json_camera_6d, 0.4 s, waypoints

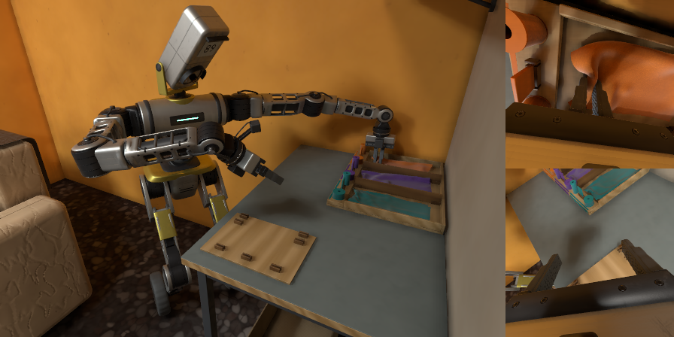R 38 10 853, 65 39 66, 55 36 -75, 100. L 538 -30 1332, 5 91 41, 88 15 -45, 10. Base. Camera 1321, -1 -90 -44
{"right": {"position": [0.038, 0.010, 0.853], "rotation": [0.529, -0.849, -0.021, 0.551, 0.361, -0.752], "gripper": 0.100}, "left": {"position": [0.538, -0.030, 1.332], "rotation": [0.472, -0.387, 0.792, 0.880, 0.153, -0.450], "gripper": 0.010}, "base": [0.000, 0.000, 0.000]}

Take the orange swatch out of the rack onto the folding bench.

{"right": {"position": [0.039, 0.011, 0.853], "rotation": [0.530, -0.848, -0.020, 0.551, 0.362, -0.752], "gripper": 0.100}, "left": {"position": [0.541, -0.025, 1.332], "rotation": [0.473, -0.387, 0.791, 0.880, 0.155, -0.450], "gripper": 0.010}, "base": [0.000, 0.000, -0.001]}
